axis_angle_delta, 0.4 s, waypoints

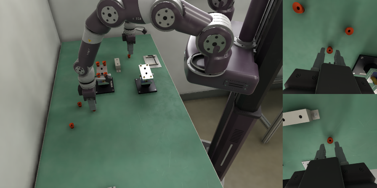R 521 -231 872, 2 0 -100, 53 -85 1, 29. L 515 251 860, 0 0 -100, 47 -88 0, 30. Base. Camera 74 808 1554, 25 -69 -68, -94 -34 -1

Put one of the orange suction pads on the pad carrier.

right position: 0.8 0.1 -1.5; rotation: -0.05 0.35 -0.93 3.8
left position: 0.0 0.0 0.0
base: 0.0 0.0 0.0
